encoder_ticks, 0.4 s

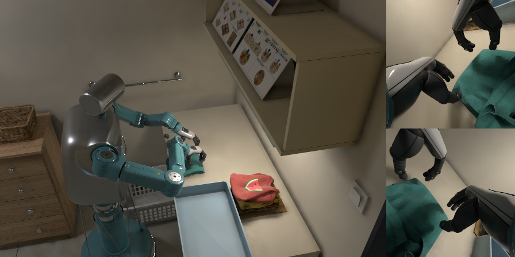R joints 79 24 -87 107 32 -75 72, 525 -17 75, 8 3 -100, 96 27 9, 43, tips 15 18 124, 21 76 126, 4 76 126. L joints 44 28 -43 117 22 -84 36, 520 111 75, 9 -2 -100, -95 28 -9, 42, tips 15 -18 124, 21 -75 126, 4 -76 125. Torso joints 264. Base. Camera 232 -1427 1378, 16 79 -60, 98 -22 -3
2952,2320,1061,3264,2409,1195,2867,43,15,18,124,21,76,126,4,76,126,2548,2364,1558,3374,2302,1093,2455,42,15,-18,124,21,-75,126,4,-76,125,264,0,0,2048

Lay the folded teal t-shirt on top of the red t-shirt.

2954,2284,1068,3151,2493,1227,2793,43,15,18,124,21,75,126,4,76,126,2588,2330,1551,3269,2349,1081,2418,44,15,-18,124,21,-76,126,5,-76,125,264,0,0,2048
